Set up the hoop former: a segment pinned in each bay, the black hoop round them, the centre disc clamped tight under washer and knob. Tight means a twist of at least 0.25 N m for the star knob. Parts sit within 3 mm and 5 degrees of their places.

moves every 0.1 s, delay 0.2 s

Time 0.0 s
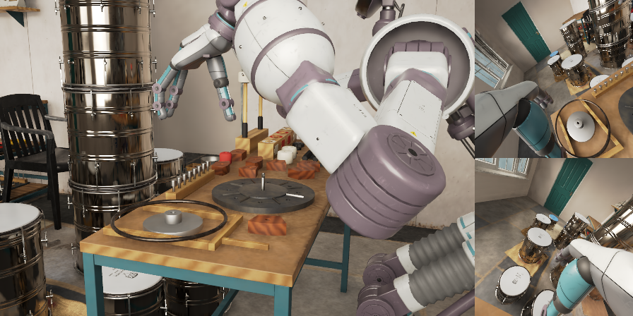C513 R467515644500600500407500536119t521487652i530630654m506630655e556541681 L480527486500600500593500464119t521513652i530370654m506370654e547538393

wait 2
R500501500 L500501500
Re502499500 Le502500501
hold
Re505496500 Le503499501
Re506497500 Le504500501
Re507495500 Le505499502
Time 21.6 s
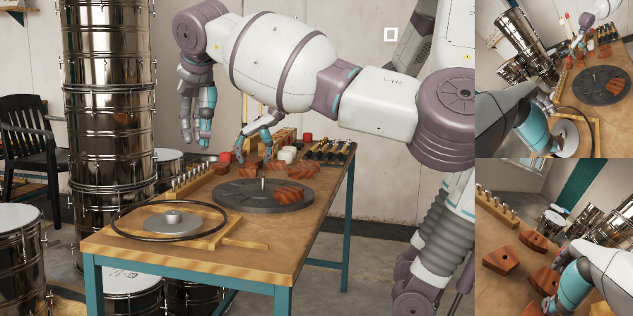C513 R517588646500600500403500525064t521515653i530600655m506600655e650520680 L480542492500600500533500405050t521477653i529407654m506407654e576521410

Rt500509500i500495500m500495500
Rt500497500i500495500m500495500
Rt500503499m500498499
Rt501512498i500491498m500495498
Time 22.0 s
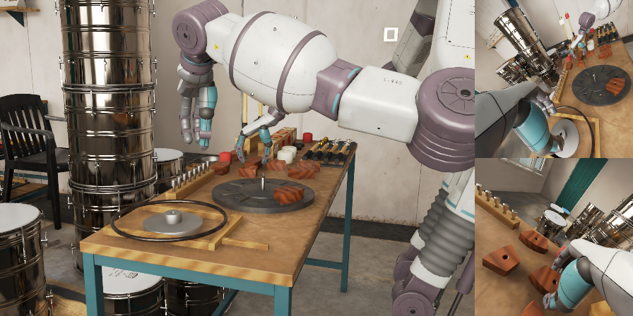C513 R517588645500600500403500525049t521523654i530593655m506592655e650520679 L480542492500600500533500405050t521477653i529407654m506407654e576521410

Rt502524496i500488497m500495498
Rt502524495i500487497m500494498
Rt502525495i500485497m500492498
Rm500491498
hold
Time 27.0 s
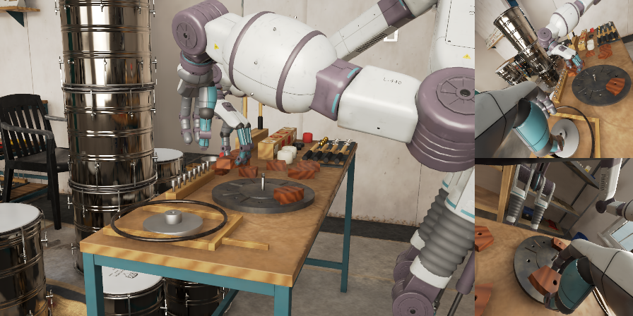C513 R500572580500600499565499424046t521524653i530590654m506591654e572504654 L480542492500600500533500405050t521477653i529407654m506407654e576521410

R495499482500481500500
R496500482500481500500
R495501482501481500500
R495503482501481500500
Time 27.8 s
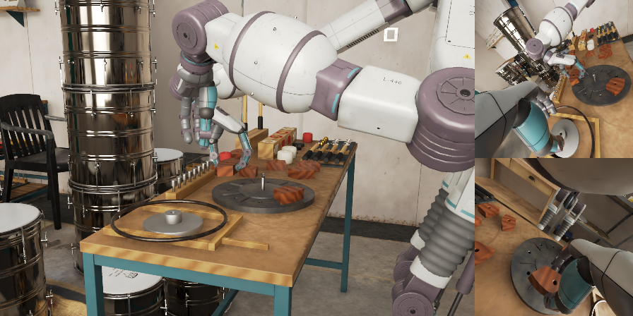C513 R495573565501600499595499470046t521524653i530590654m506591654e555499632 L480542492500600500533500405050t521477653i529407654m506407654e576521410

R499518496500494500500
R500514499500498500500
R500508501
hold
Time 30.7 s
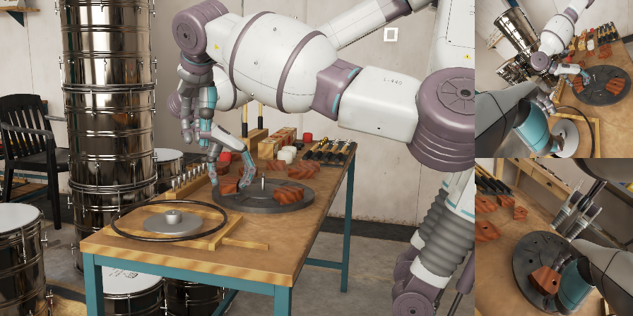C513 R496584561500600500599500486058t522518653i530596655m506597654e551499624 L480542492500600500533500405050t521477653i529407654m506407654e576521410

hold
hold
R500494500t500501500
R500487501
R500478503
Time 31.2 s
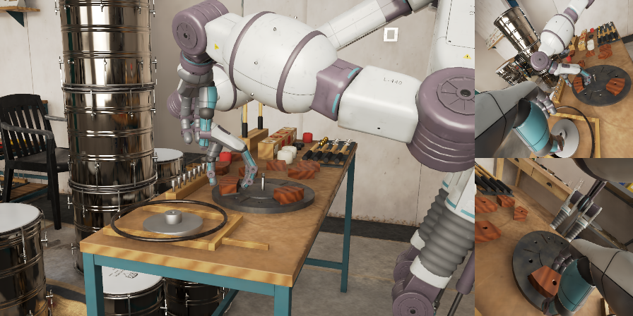C513 R496584561500600500599500486068t521513653i530602655m506602654e551499624 L480542492500600500533500405050t521477653i529407654m506407654e576521410

R500474506
R498474518500501500500e499486520
R495478530
R495487540500502499500
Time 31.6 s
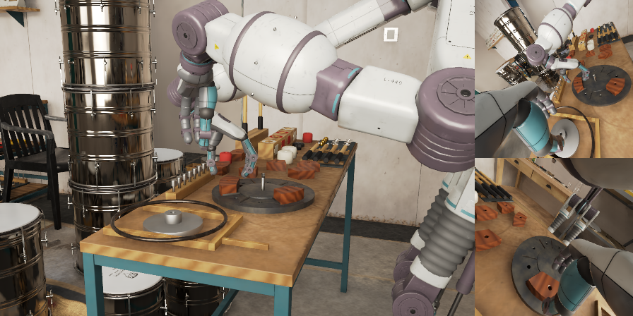C513 R496575562500600500599500486068t521514653i530602655m506602654e551496628 L480542492500600500533500405050t521477653i529407654m506407654e576521410

R495495542
R495500543500501500500
R495501543500502500500e508493522
R495501543e508492521
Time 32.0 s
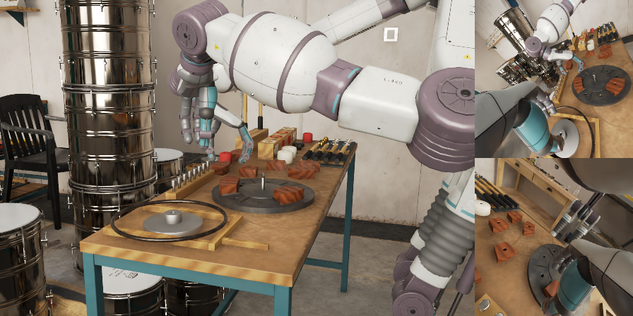C513 R494570578500600500599500484068t521514653i530602655m506602654e553492638 L480542492500600500533500405050t521477653i529407654m506407654e576521410

R495500543500502500500e507493519
R496500542e508494519
R495499542501501500500
R495499542501501500500
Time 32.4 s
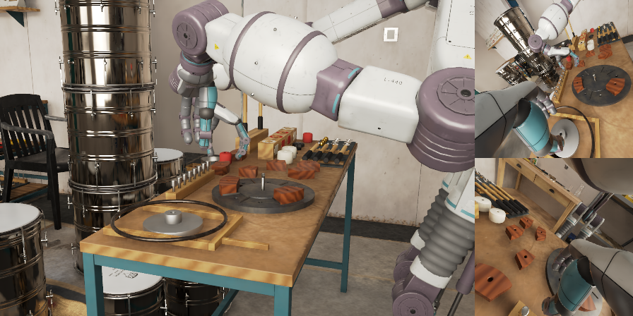C513 R492571596500600499598500482068t521514653i530602655m506602654e557489647 L480542492500600500533500405050t521477653i529407654m506407654e576521410

R495501542501502500500
R495504542500502500500
R496510540
R497519534500501500500
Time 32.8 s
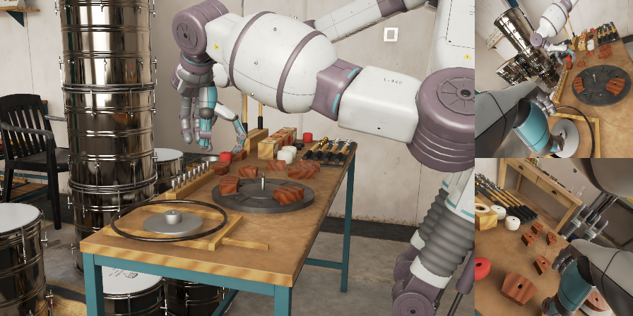C513 R490571614500600500598500480068t521514653i530602655m506602654e560487653 L480542492500600500533500405050t521477653i529407654m506407654e576521410

R498528525e500505496
R498532514
R498529505
R500524500501500501500
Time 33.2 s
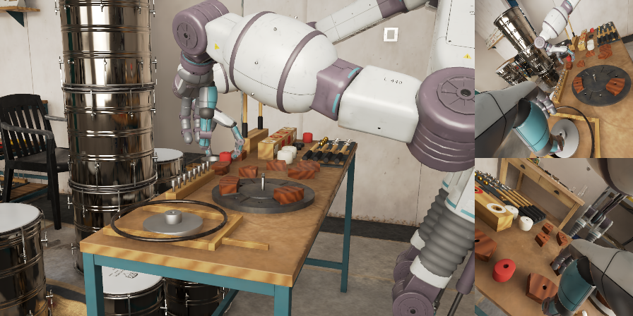C513 R489580627501600499598499478068t521514653i530602655m506602654e561488654 L480542492500600500533500405050t521477653i529407654m506407654e576521410

R501517499
R500509500
hold
hold
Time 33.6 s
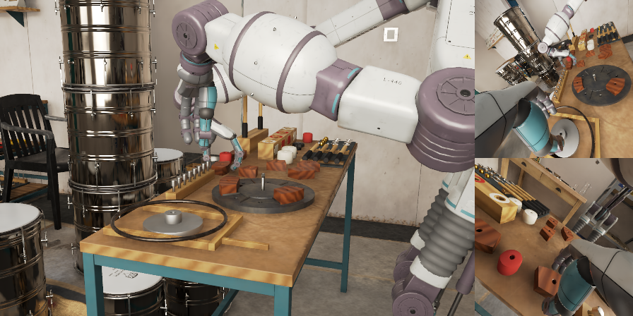C513 R489588627500600500598500478068t521514653i530602655m506602654e560492650 L480542492500600500533500405050t521477653i529407654m506407654e576521410

Rt500502500i500498500m500498500
Rt500505500i500495500m500495500
Rt500509500i500491500m500492500
Rt500511500i500490500m500490500
Rt500501500i500499500m500499500
Rt500508499i500495499m500498499
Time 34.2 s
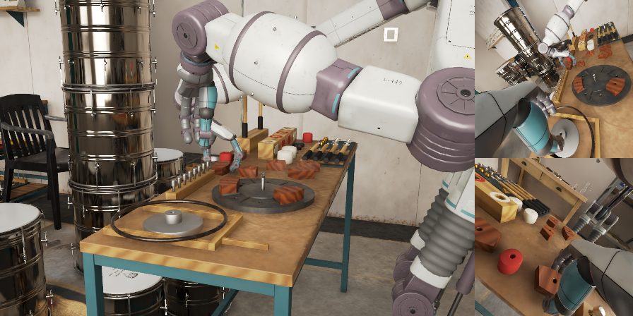C513 R489589627500600500598500478059t521518653i530597655m506597654e560493649 L480542492500600500533500405050t521477653i529407654m506407654e576521410

Rt501516497i500490498m500496499
Rt502524495i500484497m500492498
Rt502521496
Rt502522495i499484497m500492498
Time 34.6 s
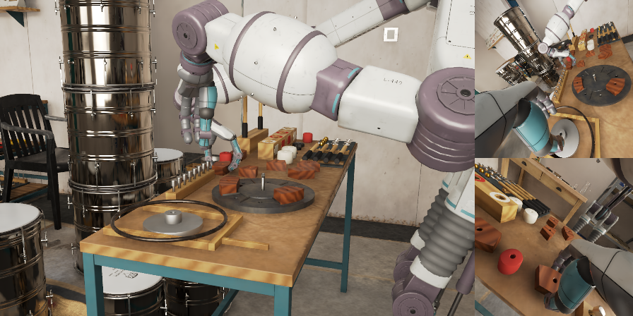C513 R489589627500600500598500478047t521525653i530592654m506593654e560493649 L480542492500600500533500405050t521477653i529407654m506407654e576521410

hold
hold
R500494500
R500487500
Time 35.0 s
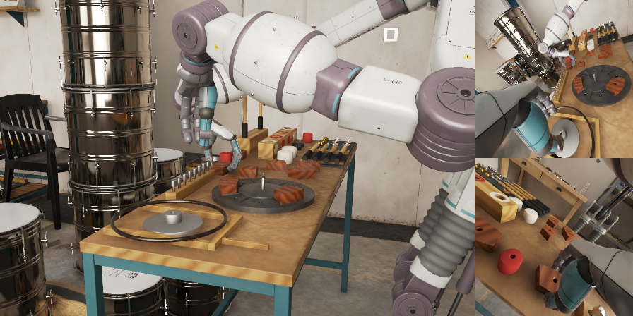C513 R489589627500600500598500478046t521526653i529592654m506592654e560493649 L480542492500600500533500405050t521477653i529407654m506407654e576521410

R500477500500501500500
R501472496500502500500
R504471485500506500500e504490514
R508475474500512499500e506494513
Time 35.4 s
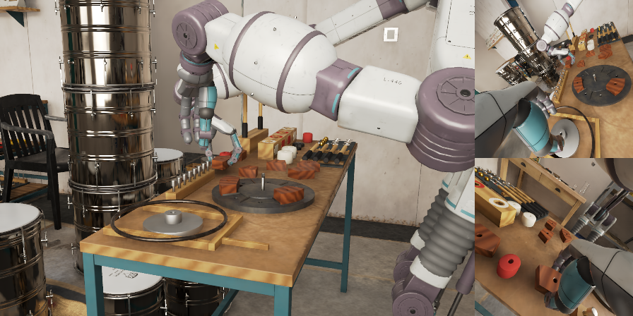C513 R489582627500600500597500477046t521526653i529592654m506592654e561491652 L480542492500600500533500405050t521477653i529407654m506407654e576521410

R510481466500516499500
R511487462499517499500
R511493460499518500500
R512498459499519500500
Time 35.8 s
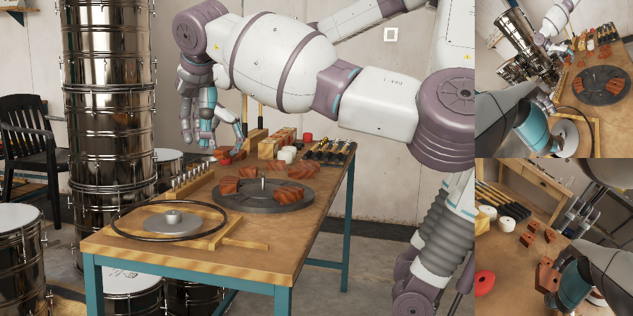C513 R492573616500600501592501461046t521526653i529592654m506592654e564488657 L480542492500600500533500405050t521477653i529407654m506407654e576521410

R512500459499519500500
R512500459498519500500e511512503
R512500458498519500500e511511503
R513500458499519500500e511512503
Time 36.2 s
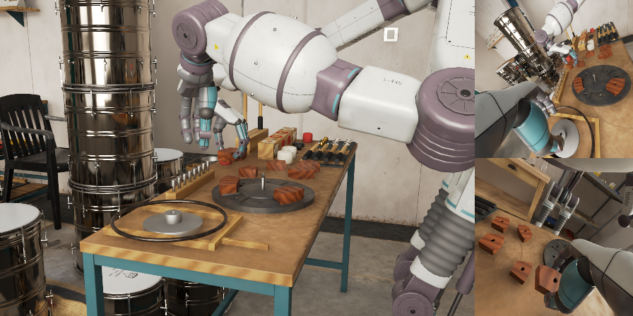C513 R497572599500600501579501439046t521526653i529592654m506592654e568493659 L480542492500600500533500405050t521477653i529407654m506407654e576521410

R514501457499519500500e511515502
R513500457499519500500e511514501
R512500458498519500500e511513500
R512500458498519500500e510513500
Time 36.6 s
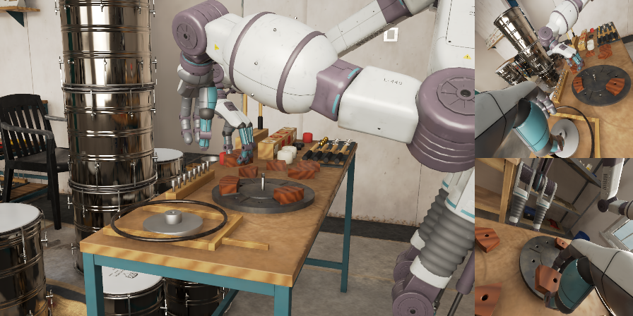C513 R502571582500600501560501420046t521526653i529592654m506592654e572498660 L480542492500600500533500405050t521477653i529407654m506407654e576521410

R513501458499519500500
R513501458499519500500
R512500458499519501500
R512501458499519501500t501521495i500484497
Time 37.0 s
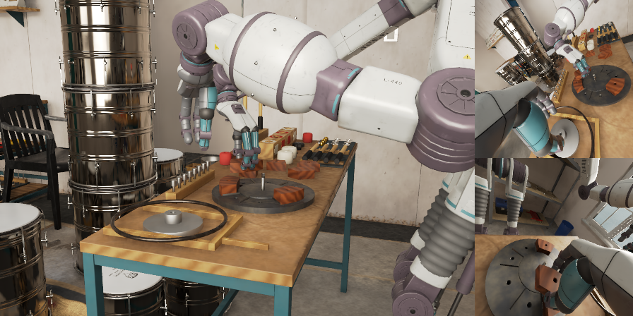C513 R507571565501600501536501407046t522526653i529592654m506592654e575503660 L480542492500600500533500405050t521477653i529407654m506407654e576521410

R512500458499519501500
R512501458499519500500
R512505459499518500500e504513489
R511510461499517501500
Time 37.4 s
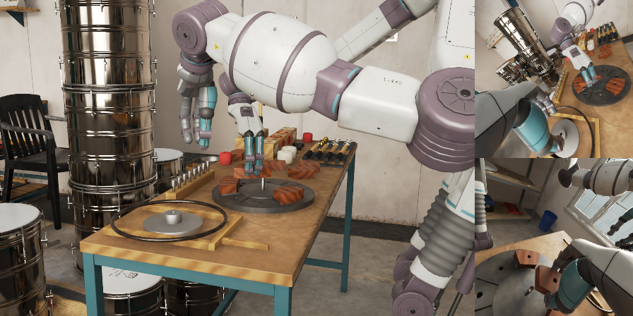C513 R512571548500600501510501400046t521526653i530591654m506592654e578508657 L480542492500600500533500405050t521477653i529407654m506407654e576521410

R508516470499514501500
R506520480499509501500
R503520490499505501500
R501517496
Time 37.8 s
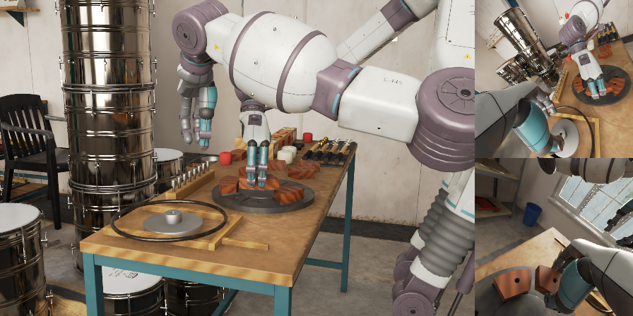C513 R515576534501600501488501401045t521526653i530591654m506592654e579514652 L480542492500600500533500405050t521477653i529407654m506407654e576520410

R500511500
hold
hold
hold
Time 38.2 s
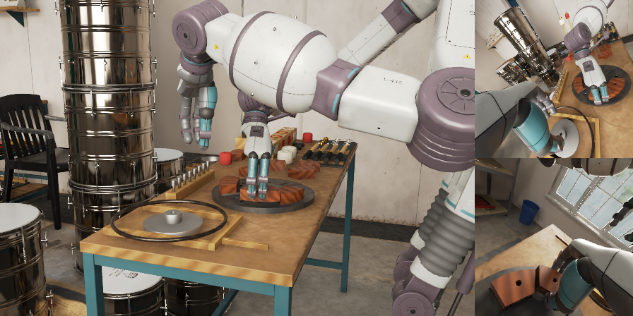C513 R516582532500600500485500401045t521526653i530591654m506592654e582518650 L480542492500600500533500405050t521477653i529407654m506407654e576521410

R500503501
R500505502
R501506501
R501505500
R500504500
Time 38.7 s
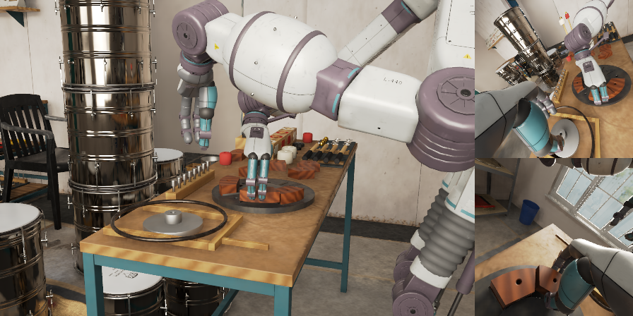C513 R516583533500600500485500401045t521526653i530591654m506592654e582518650 L480542492500600500533500405050t521477653i529407654m506407654e576521410

R500503501
R500501502
R501501502
R501500503
